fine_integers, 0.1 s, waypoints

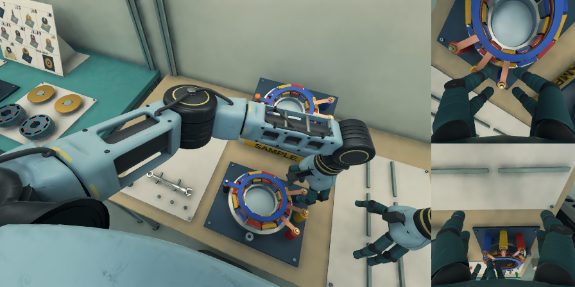R 351 -291 987, 0 26 -97, -100 1 0, 112, tips 19 -66 132, 19 66 131, -19 66 131, -19 -66 131. L 398 -118 997, -5 6 -100, 78 62 0, 30, tips 19 23 131, 19 -23 131, -19 -23 131, -19 23 131. Base. Camera 119 24 1533, 51 21 -83, 38 -93 0
35102,-29071,98690,-20720,20941,2723,11170,1890,-6638,13152,1857,6568,13144,-1857,6571,13143,-1857,-6595,13109,39842,-11803,99696,-13334,-27622,-500,2963,1850,2300,13117,1857,-2283,13115,-1857,-2344,13100,-1857,2322,13086,0,0,0

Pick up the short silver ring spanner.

35088,-29077,98690,-20720,20957,2598,11170,1897,-6632,13156,1857,6559,13151,-1857,6561,13150,-1857,-6655,13116,39649,-10695,101037,-10484,-28881,-446,2960,1850,2306,13113,1857,-2277,13099,-1857,-2362,13119,-1857,2343,13102,35,33,7
